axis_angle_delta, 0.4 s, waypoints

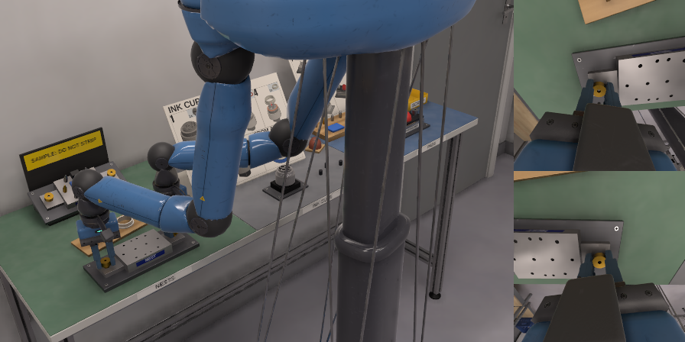R 413 128 42, 0 0 -100, 2 -100 0, 23. L 449 324 43, 1 0 -100, -49 -87 0, 23. Base. Camera -653 948 968, 58 -64 -50, -76 -65 -5

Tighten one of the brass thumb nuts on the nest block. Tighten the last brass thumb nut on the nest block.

right position: 0.0 -0.1 0.1; rotation: 0.01 0.00 -1.00 48.9; gripper: 0.0
left position: -0.1 -0.1 0.0; rotation: 0.01 0.00 -1.00 48.9; gripper: 0.0
base: 0.0 0.0 0.0
